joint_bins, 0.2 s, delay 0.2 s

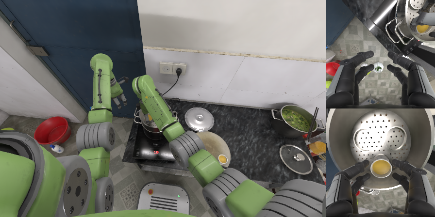R joints -40 22 38 44 132 131 -35, 492 143 1003, 0 0 -100, -89 -46 0, 50, tips 19 -33 147, 18 33 146, -18 37 146, -18 -34 147. L joints 15 -2 80 29 59 -143 88, 522 307 1061, -5 -6 -100, -69 -72 8, 31, tips 18 24 147, 18 -24 147, -18 -23 146, -18 24 147. Torso joints 838. Base. Camera 105 11 1673, 55 7 -83, 12 -99 0

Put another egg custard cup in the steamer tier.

128 128 136 125 121 138 121 100 128 128 128 128 128 128 128 128 128 128 128 128 128 128 128 128 128 128 128 64 128 128 128 128 128 128 128 128 128 128 128 128 128 128 128 128
